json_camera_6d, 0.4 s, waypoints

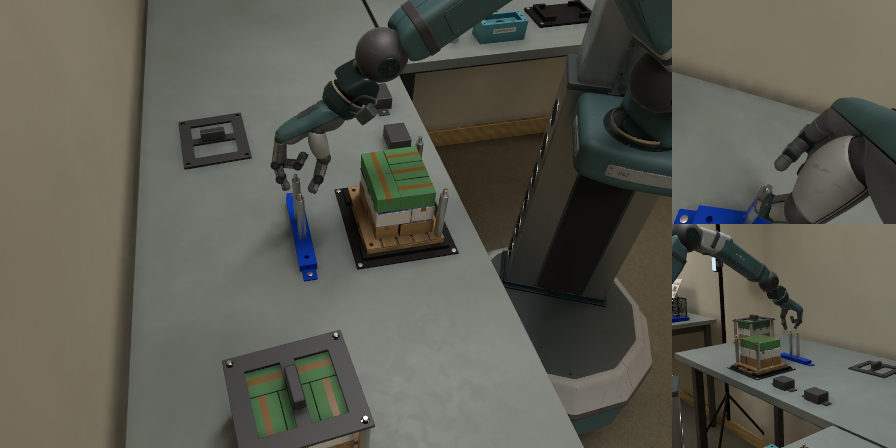R -59 -64 930, -5 89 46, -99 -11 11, 16, tips 15 25 124, 15 68 125, 6 44 74. Base. Camera 769, -1 -69 -72
{"arm": {"position": [-0.059, -0.064, 0.930], "rotation": [-0.148, 0.452, -0.879, -0.988, -0.110, 0.110], "gripper": 0.016, "thumb": [0.015, 0.025, 0.124], "index": [0.015, 0.068, 0.125], "middle": [0.006, 0.044, 0.074]}, "base": [0.000, 0.000, 0.000]}

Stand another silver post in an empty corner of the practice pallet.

{"arm": {"position": [-0.059, -0.051, 0.944], "rotation": [-0.150, 0.454, -0.878, -0.987, -0.113, 0.111], "gripper": 0.014, "thumb": [0.015, 0.027, 0.124], "index": [0.015, 0.066, 0.125], "middle": [0.006, 0.044, 0.074]}, "base": [0.000, 0.000, 0.000]}
